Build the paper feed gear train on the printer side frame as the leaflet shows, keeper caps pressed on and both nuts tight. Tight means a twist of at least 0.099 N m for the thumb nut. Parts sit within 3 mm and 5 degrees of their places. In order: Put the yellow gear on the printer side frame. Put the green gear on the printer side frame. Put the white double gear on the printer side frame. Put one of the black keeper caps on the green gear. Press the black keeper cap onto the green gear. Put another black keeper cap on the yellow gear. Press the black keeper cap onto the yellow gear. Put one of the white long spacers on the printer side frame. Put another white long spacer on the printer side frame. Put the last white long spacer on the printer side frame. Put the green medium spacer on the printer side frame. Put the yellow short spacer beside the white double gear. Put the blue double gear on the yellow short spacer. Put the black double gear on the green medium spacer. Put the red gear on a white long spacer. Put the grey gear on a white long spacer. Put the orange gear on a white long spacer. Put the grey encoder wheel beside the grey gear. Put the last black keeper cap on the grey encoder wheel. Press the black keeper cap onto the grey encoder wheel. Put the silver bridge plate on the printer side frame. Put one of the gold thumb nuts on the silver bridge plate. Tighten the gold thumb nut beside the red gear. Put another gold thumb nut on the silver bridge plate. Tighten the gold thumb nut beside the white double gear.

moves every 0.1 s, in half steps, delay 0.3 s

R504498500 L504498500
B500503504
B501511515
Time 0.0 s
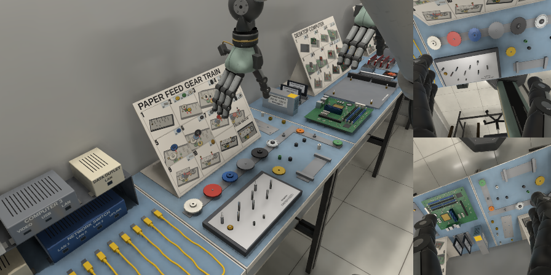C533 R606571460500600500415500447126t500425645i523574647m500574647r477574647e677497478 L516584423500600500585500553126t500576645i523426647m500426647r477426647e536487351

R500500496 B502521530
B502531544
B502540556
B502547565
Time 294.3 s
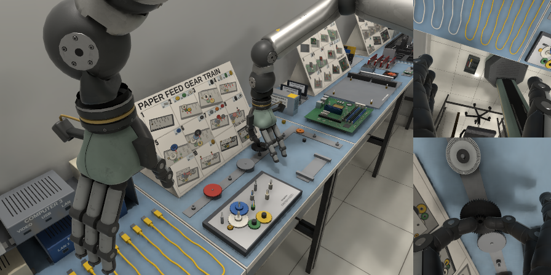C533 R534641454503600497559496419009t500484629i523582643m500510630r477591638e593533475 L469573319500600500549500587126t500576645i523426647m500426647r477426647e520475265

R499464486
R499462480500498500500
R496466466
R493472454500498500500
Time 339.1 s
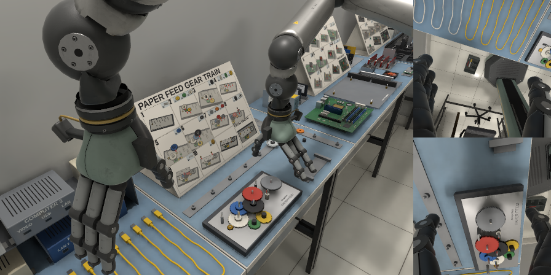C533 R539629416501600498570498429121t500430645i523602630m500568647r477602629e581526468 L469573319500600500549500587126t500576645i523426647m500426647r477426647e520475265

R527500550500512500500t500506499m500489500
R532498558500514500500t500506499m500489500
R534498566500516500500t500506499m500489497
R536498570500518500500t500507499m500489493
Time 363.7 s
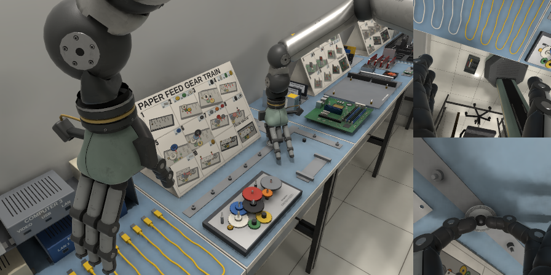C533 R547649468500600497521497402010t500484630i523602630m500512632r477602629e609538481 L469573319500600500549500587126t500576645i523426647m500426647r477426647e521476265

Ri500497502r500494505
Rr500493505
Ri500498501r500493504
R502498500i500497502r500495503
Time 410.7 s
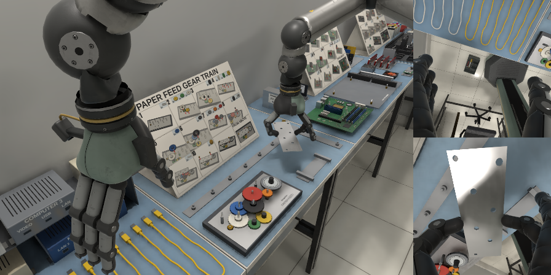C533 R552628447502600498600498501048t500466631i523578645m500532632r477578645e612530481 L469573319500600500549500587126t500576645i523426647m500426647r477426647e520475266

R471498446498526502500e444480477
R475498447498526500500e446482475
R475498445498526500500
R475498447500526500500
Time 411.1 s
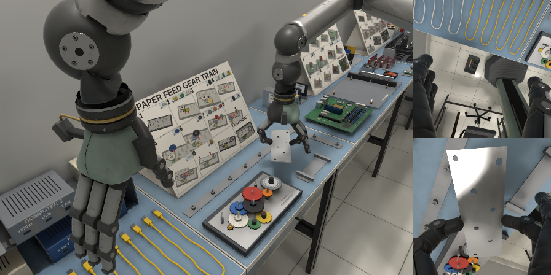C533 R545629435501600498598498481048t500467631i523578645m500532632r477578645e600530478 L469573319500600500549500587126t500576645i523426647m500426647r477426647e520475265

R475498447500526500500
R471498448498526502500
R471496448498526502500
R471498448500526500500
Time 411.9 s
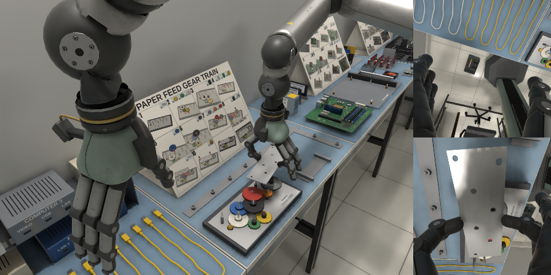C533 R532629412500600497583498445048t500467631i523578645m500532632r477578645e579529467 L469573319500600500549500587126t500576645i523426647m500426647r477426647e521475265

R467498452500508502500e455498457
R467498454
R469500458
R471500460
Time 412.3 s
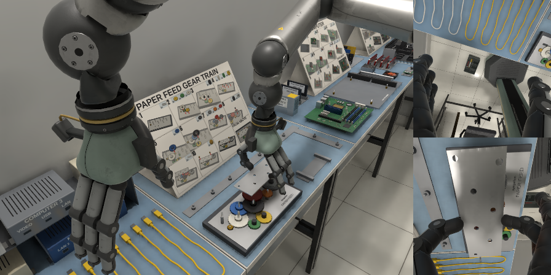C533 R525629402499600496576498435048t500467631i523578645m500532632r477578645e569530459 L469573319500600500549500587126t500576645i523426647m500426647r477426647e520475265

R476504463t500509496m500488497
R480510469
R487516477
R491518487
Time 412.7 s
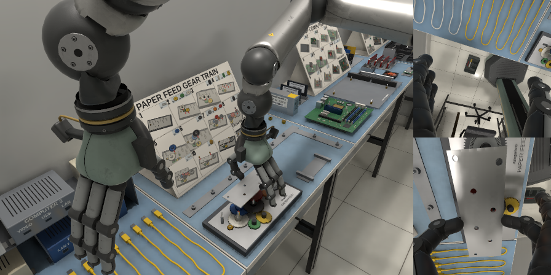C533 R517629392500600496575498434048t500467631i523578645m500532632r477578645e559531449 L469573319500600500549500587126t500576645i523426647m500426647r477426647e521476265

R496518492
R500514496
R502508498
R502502500500502500500
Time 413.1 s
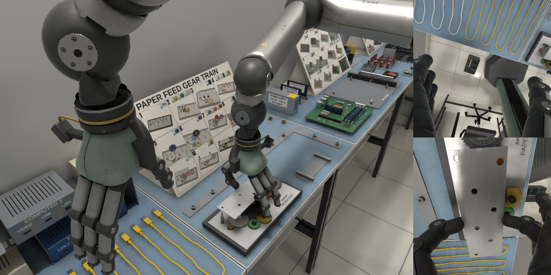C533 R515633388499600496575498434048t500467630i523578645m500533633r477578645e556534446 L468573319500600500549500587126t500576645i523426647m500426647r477426647e521476265

hold
Rm500486495
hold
hold
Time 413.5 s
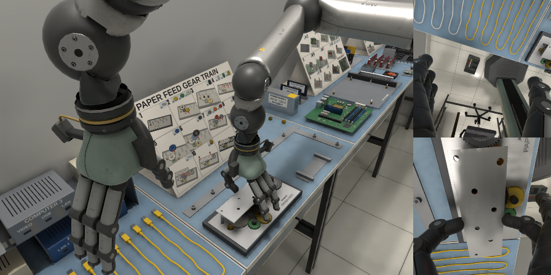C533 R514635388500600496575498433048t500467630i523578645m500533633r477578645e555535445 L469573319500600500549500587126t500576645i523426647m500426647r477426647e521476265

hold
R504498502
R504498504
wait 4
R502500502
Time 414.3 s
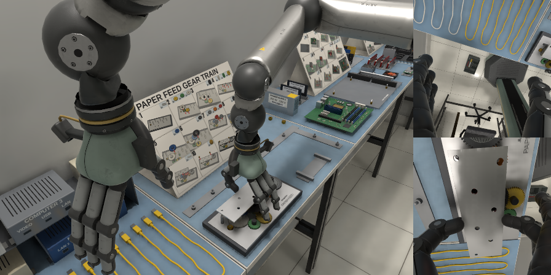C533 R515635388499600496575498433048t500467630i523578645m500533633r477578645e556535445 L469573319500600500549500587126t500576645i523426647m500426647r477426647e521476265

hold
R502502502
R502502502
R504502502
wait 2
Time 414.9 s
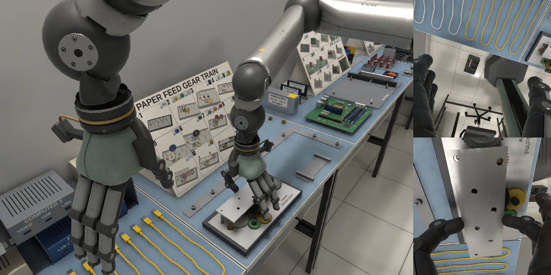C533 R514635388500600496575498433048t500467630i523578645m500533633r477578645e556536445 L469573319500600500549500587126t500576645i523426647m500426647r477426647e521476265

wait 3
R502500500
hold
R502500502
R504502502
hold
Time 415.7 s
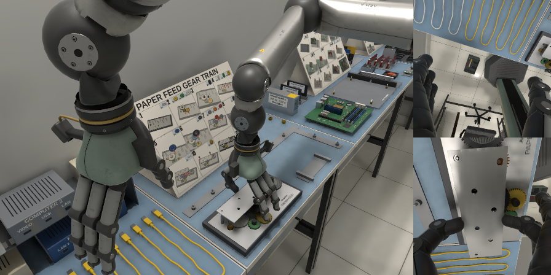C533 R515636388500600496575498433048t500467630i523578645m500533633r477578645e556536445 L469573319500600500549500587126t500576645i523426647m500426647r477426647e521476265

R502502500
R500502500
hold
R502500500
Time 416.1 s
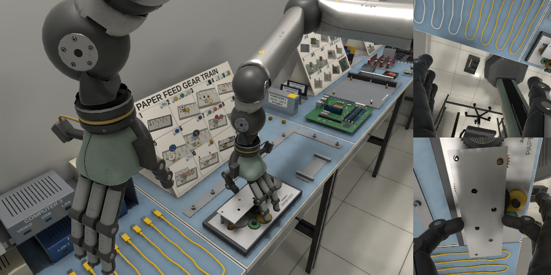C533 R515636388500600496575498433048t500467630i523578645m500533633r477578645e556536445 L469573319500600500549500587126t500576645i523426647m500426647r477426647e521476265

R502502500
hold
R502500502
R502502500
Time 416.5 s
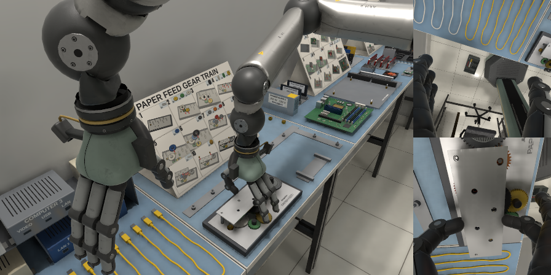C533 R514637388500600496575498433048t500467630i523578645m500533633r477578645e556537445 L469573319500600500549500587126t500576645i523426647m500426647r477426647e521476265

R502504500
R502504500
R502502500
R502502500
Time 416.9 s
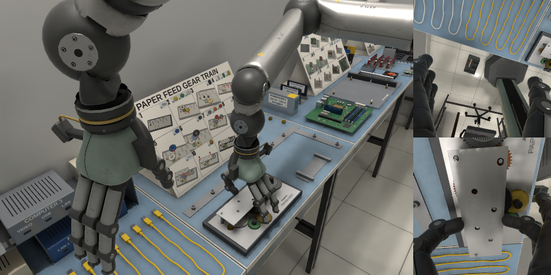C533 R514638388500600496574498433048t500467630i523578645m500533633r477578645e555538445 L469573319500600500549500587126t500576645i523426647m500426647r477426647e521476265

R504502500t500507498
R504502500
R502502502
hold
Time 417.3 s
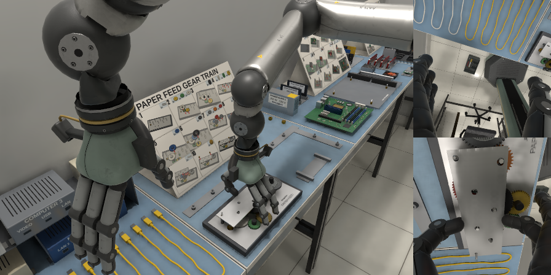C533 R514639388500600496574498433048t500467630i523578645m500533633r477578645e555538445 L469573319500600500549500587126t500576645i523426647m500426647r477426647e521476265

R502498500
hold
hold
hold
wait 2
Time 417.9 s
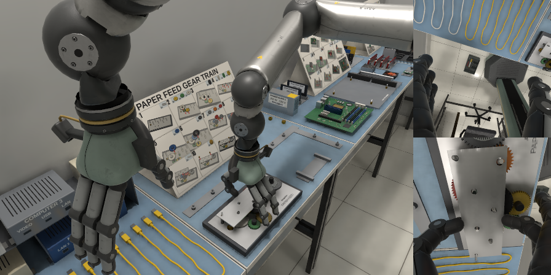C533 R514639388499600496575498433048t500467630i523578645m500533633r477578645e555538445 L469573319500600500549500587126t500576645i523426647m500426647r477426647e521476265

Rt500505499m500490497
Rt500501500m500498500
R502498502t500500501m500500501
Rt500499501m500501501
Rt500498502m500502502
Rt500498503m500502503
Rt500497503i500510495r500510495
Rt500497503i500517491m500501502r500514492
R502496500i500515492m500501500r500514492
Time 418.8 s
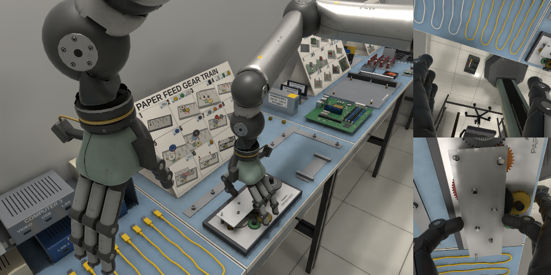C533 R514639388499600496575498433050t500466632i523578645m500534635r477578645e555538445 L469573319500600500549500587126t500576645i523426647m500426647r477426647e521476265

R504488500i500513491m500501500r500512492
R506476504i500509493r500511492
R509464509t500499500i500508494r500508493
R511458519502502500500r500506495e511458509
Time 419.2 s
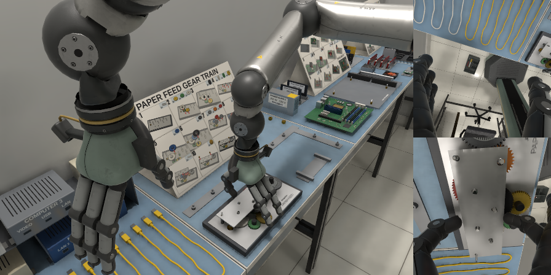C533 R514639388499600496575498433055t500463635i523593637m500536637r477591638e555538445 L469573319500600500549500587126t500576645i523426647m500426647r477426647e521476265

R518466533504506498500i500503497r500503497e515452511
R523476541504508498500r500504496e519464517
R520488533502506498500r500503497
R513492521502502498500r500504496
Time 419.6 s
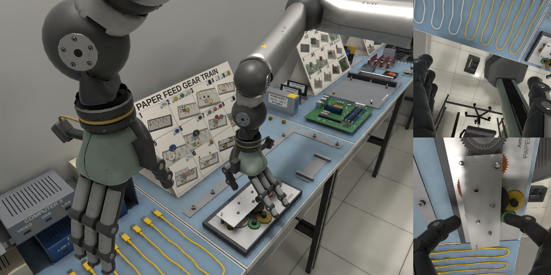C533 R516633390499600497574498433056t500462636i523601631m500536637r477599632e557533447 L469573319500600500549500587126t500576645i523426647m500426647r477426647e520475265

R507498510r500504496
R502498504
hold
hold
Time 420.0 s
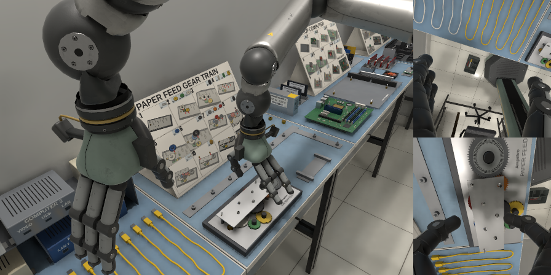C533 R519629397501600499571498430056t500462636i523602629m500536637r477599632e561528450 L469573319500600500549500587126t500576645i523426647m500426647r477426647e520475265

R506498504t500502496m500498497r500503497
R511498509500502500500t500506493m500494494
R515498521t500509494m500491494
R520500531500504500500t500510496m500490496
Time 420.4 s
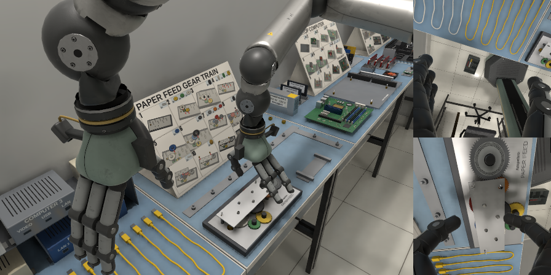C533 R519629397501600499572498430056t500462635i523602629m500536637r477600632e561528450 L469573319500600500549500587126t500576645i523426647m500426647r477426647e520475265

R524500539500506500500m500490499
R531498544500510500500t500505500m500495500
R537496554500516500500t500504500m500496500
R540496560500520500500t500504500m500499499
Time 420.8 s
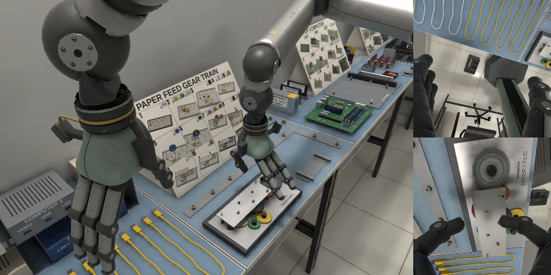C533 R522629401501600499570498429041t500470629i523602629m500528631r477599632e564528454 L469573319500600500549500587126t500576645i523426647m500426647r477426647e520475265

R542496568500522500500t500507499i500498502m500493497r500502498
R544496571500524500500t500501500i500501500m500499500r500504497e567496546
R547496577500526500500i500500501m500497500e573496546
R549496579500526500500t500504498i500496504m500492497r500501499e579502543
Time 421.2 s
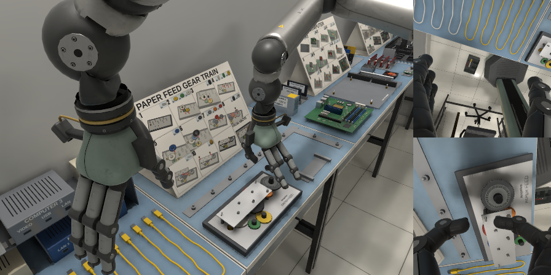C533 R530629414501600499560498420028t500476628i523602629m500522630r477599633e577528466 L469573319500600500549500587126t500576645i523426647m500426647r477426647e520475265

R551498579500526500500t500500501i500499500m500502501r500504496e581504539
R551500579500526500500i500501499
R547500581500526500500r500504496
R549502583500528500500r500503498
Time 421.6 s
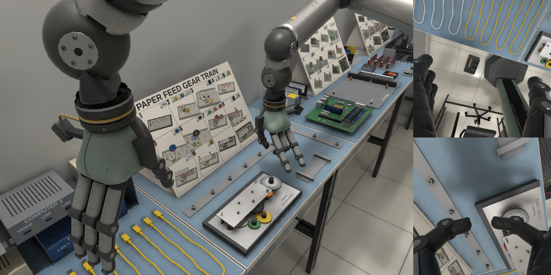C533 R538628429501600498546498411023t500477628i523602630m500518629r477600632e590527473 L469573319500600500549500587126t500576645i523426647m500426647r477426647e521476265

R549502581500528500500
R549502581502526500500r500504496
R549504581502526498500r500502498e567506508
R547504581500526498500e562506504
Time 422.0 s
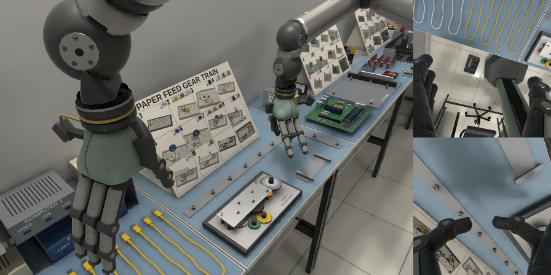C533 R549629446500600498527498404025t500478629i523601631m500521630r477599632e609530480 L469573319500600500549500587126t500576645i523426647m500426647r477426647e521476265

R537502584500526500500e556510503
R529504586502528500500e542510501
R516502589502526500500
R504502590500526500500
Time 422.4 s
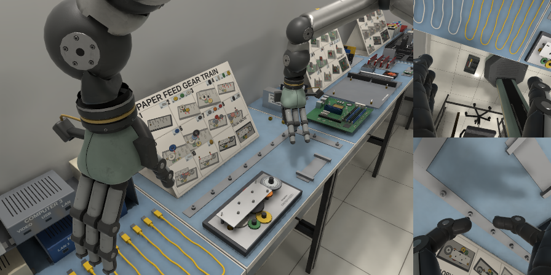C533 R559630464500600498508498400026t500477629i523601630m500521630r477602629e626532482 L469573319500600500549500587126t500576645i523426647m500426647r477426647e521476265

R497504588500520500500
R495506588502514500500
R491506585502508500500
R485508581
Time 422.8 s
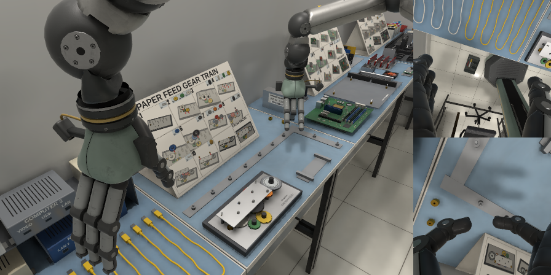C533 R563631484500600497488497401026t500477629i523601630m500521630r477602629e632534482 L469573319500600500549500587126t500576645i523426647m500426647r477426647e521476266

R474514572e440498498
R466518558
R467524544
R478532527
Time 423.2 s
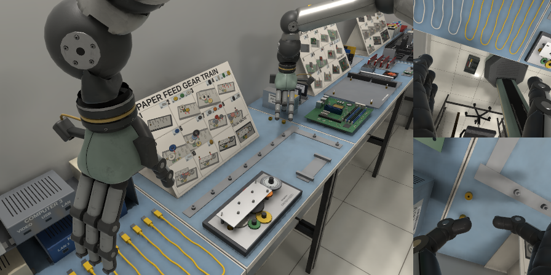C533 R561633505500600497481497402026t500477629i523601630m500521630r477602629e623535482 L469573319500600500549500587126t500576645i523426647m500426647r477426647e521476265

R489536513
R496532504
R500522500
R500512500
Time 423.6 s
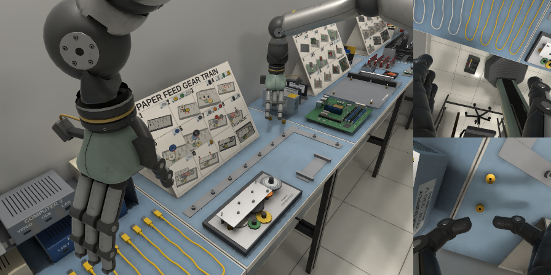C533 R555639513500600497481497402026t500477629i523601630m500521630r477602629e614537481 L469573319500600500549500587126t500576645i523426647m500426647r477426647e521476266

hold
hold
hold
hold
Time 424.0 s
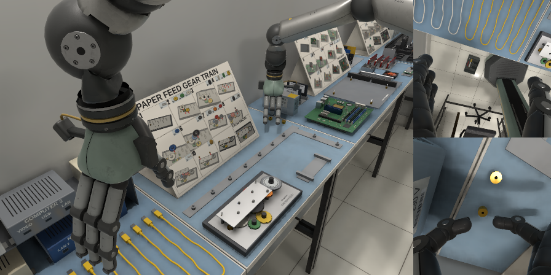C533 R554644514500600498481498402026t500477629i523601630m500521630r477602629e612539481 L469573319500600500549500587126t500576645i523426647m500426647r477426647e521476265

hold
hold
R500498496
hold
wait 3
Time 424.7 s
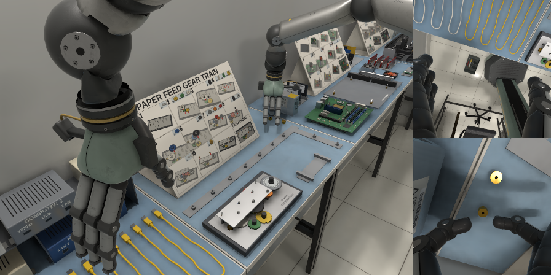C533 R554644514500600498481498402026t500477629i523601630m500521630r477602629e612540481 L469573319500600500549500587126t500576645i523426647m500426647r477426647e521476265

hold
R502500496
R502502496
R502506498
R500508498
R500508496
R500508496
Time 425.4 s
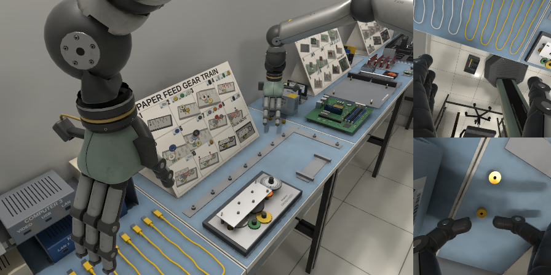C533 R554645514500600498481498402026t500477629i523601630m500521630r477602629e612540481 L469573319500600500549500587126t500576645i523426647m500426647r477426647e521476265

R502510496
R500508496
R500508498
R500508498
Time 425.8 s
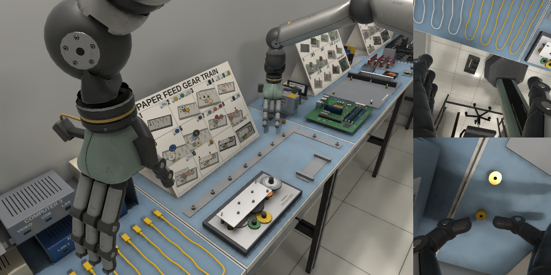C533 R553647514500600498481498402026t500477629i523601630m500521630r477602629e611541481 L469573319500600500549500587126t500576645i523426647m500426647r477426647e521476265

R502510496
R502508496
R502508498
R500506500
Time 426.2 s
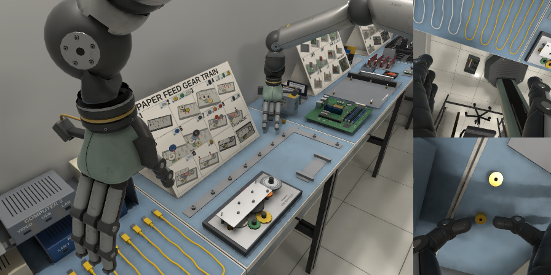C533 R553649513500600498481498402026t500477629i523601630m500521630r477602629e610542481 L469573319500600500549500587126t500576645i523426647m500426647r477426647e521476265

R500504498
R502502498
hold
hold
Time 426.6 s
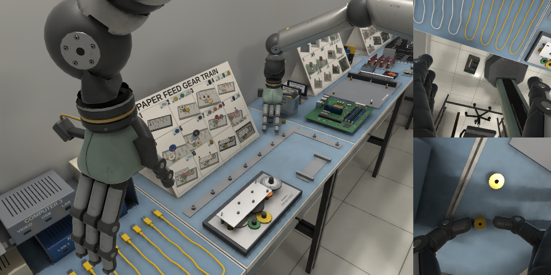C533 R553652513500600498481498402026t500477629i523601630m500521630r477602629e610543481 L469573319500600500549500587126t500576645i523426647m500426647r477426647e521476265

hold
R500498498t500502499m500498500
Rt500505499m500495500
R500500498t500505500
Rt500504500m500495500
Rt500503500m500495500
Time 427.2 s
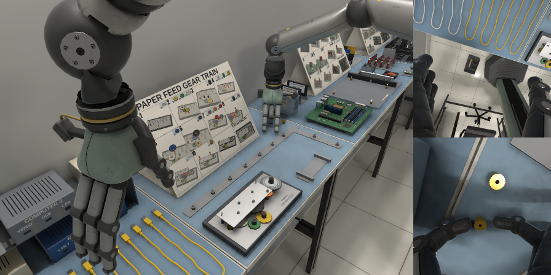C533 R553652513500600498481498402026t500477629i523601630m500521630r477602629e610544481 L469573319500600500549500587126t500576645i523426647m500426647r477426647e521476265

Rt500503500m500495500
Rt500503500m500495500
Rt500501500m500495500
Rt500500499i500501499m500498499r500499501
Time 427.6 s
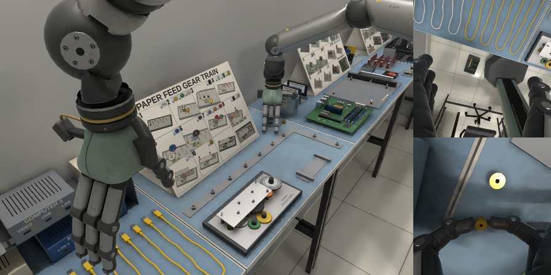C533 R553652513500600498481498402016t500482629i523601630m500515630r477602629e609544481 L469573319500600500549500587126t500576645i523426647m500426647r477426647e521476265

Rt500502498i500498502m500496497r500494505
Ri500495504
Rt500504498i500493505m500495497r500494505
Ri500494505m500495498r500494505
